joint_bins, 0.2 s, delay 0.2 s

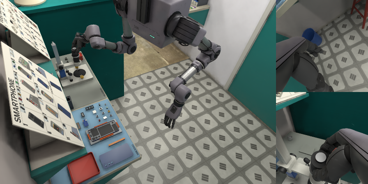R joints -14 1 138 -42 -102 99, 317 -396 1071, 49 -11 -86, -26 -96 -3, 36, tips 15 19 124, 23 70 125, 5 70 125, -12 42 56, -28 40 51. L joints -57 7 126 0 -51 0, 82 305 826, -33 10 -94, -94 8 34, 96, tips 15 12 123, 26 -105 124, 5 -106 125, -16 -106 122, -40 -102 103. Torso joints 569. Base. Camera 794 648 1857, -50 -46 -73, -72 69 5

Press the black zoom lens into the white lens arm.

128 128 127 128 128 128 56 128 128 128 128 128 128 128 128 128 128 128 128 128 128 128 128 128 128 128 128 128 255 128 128 128 128 128 128 128 128 128 128 128 128 128 128 128 128 128 128 128
